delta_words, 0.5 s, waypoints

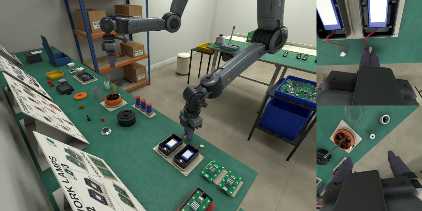R -270 365 963, 0 100 0, -18 0 98, 94. L 138 552 551, 0 100 0, -51 0 86, 6. Base. Camera 575, 0 57 82, 100 0 0

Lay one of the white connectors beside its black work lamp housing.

R right 0 L right 2 down 5 away 14 cw 30 close 1
